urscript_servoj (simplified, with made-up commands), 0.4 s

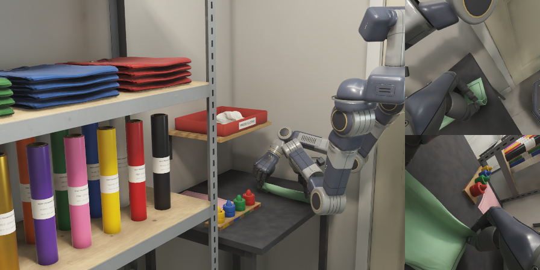R joints 11 36 -16 65 46 -79 -93, 582 -106 802, 32 0 -95, 0 100 0, 0, tips 14 39 125, 16 53 126, 6 45 63, -10 43 56, -22 42 51. L joints -26 21 -12 86 33 -82 -49, 370 -115 802, -1 0 -100, 0 100 0, 0, tips 15 -35 124, 17 -49 125, 6 -45 63, -10 -43 56, -22 -42 51. Torso joints 573. Base. Camera -461 1659 1490, 59 -77 -22, -80 -61 -2
right: servoj([0.1843, 0.6204, -0.2862, 1.1275, 0.7993, -1.3858, -1.6189])
right: rq_move(255)
right: set_thumb([0.014, 0.039, 0.125])
right: set_index([0.016, 0.053, 0.126])
right: set_middle([0.006, 0.045, 0.063])
right: set_ring([-0.010, 0.043, 0.056])
right: set_little([-0.022, 0.042, 0.051])
left: servoj([-0.4477, 0.3653, -0.2094, 1.4968, 0.5781, -1.4360, -0.8619])
left: rq_move(255)
left: set_thumb([0.015, -0.035, 0.124])
left: set_index([0.017, -0.049, 0.125])
left: set_middle([0.006, -0.045, 0.063])
left: set_ring([-0.010, -0.043, 0.056])
left: set_little([-0.022, -0.042, 0.051])
set_torso([0.573])
set_base([0.000, 0.000, 0.0000])

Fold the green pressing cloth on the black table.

right: servoj([0.1372, 0.6100, -0.2955, 1.0796, 0.7949, -1.3093, -1.6169])
right: set_thumb([0.017, 0.059, 0.118])
right: set_index([0.020, 0.033, 0.118])
right: set_ring([-0.011, 0.043, 0.056])
right: set_little([-0.021, 0.042, 0.051])
left: servoj([-0.4043, 0.3046, -0.1966, 1.5088, 0.5784, -1.4232, -0.9362])
left: set_thumb([0.019, -0.069, 0.108])
left: set_index([0.024, -0.014, 0.103])
left: set_ring([-0.010, -0.044, 0.056])
left: set_little([-0.021, -0.041, 0.052])
set_base([0.000, 0.000, 0.0004])
